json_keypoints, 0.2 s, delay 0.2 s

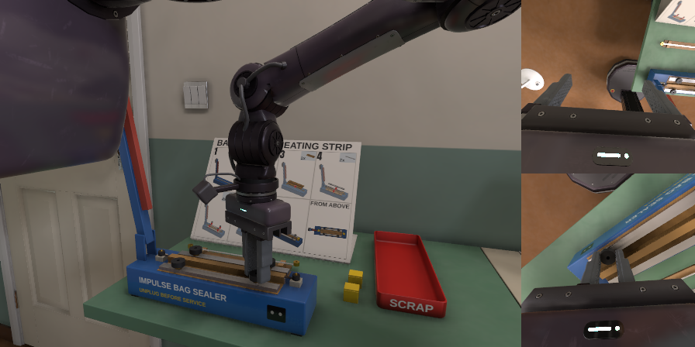R 333 -175 88, 0 -1 -100, 52 85 -1, 23. L 494 288 345, 0 0 -100, 0 -100 0, 110. Base. Camera -130 -348 341, 92 33 -18, 34 -94 0
{"right": {"points": [333.0, -174.2, 208.4, 321.7, -193.5, 88.6, 343.9, -157.1, 88.2]}, "left": {"points": [494.4, 288.5, 465.0, 494.0, 223.5, 345.0, 493.8, 353.5, 345.0]}, "base": [0.0, 0.0, 0.000]}

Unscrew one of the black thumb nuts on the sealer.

{"right": {"points": [331.9, -174.0, 208.9, 337.5, -192.8, 88.9, 326.0, -155.7, 88.9]}, "left": {"points": [494.5, 288.6, 466.5, 494.4, 223.6, 346.5, 494.3, 353.6, 346.5]}, "base": [0.2, 0.0, 0.000]}
